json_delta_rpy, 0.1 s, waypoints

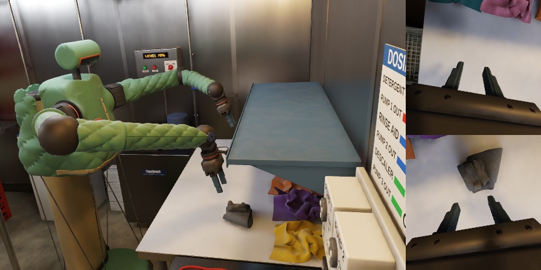R 807 -241 1019, 26 1 -97, 0 -100 -1, 58. L 732 360 1069, 42 -1 -91, 0 -100 0, 40. Base. Camera 1105 -1336 1646, -29 89 -34, 96 28 -8

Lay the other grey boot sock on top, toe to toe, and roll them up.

{"right": {"position": {"x": -3.7, "y": 2.4, "z": 1.4}, "rotation": {"roll": -0.7, "pitch": 0.7, "yaw": 0.0}, "grip": 0.57}, "left": {"position": {"x": -0.1, "y": -0.6, "z": 0.3}}, "base": {"forward": -0.2, "left": 0.0, "turn_left": 0.0}}
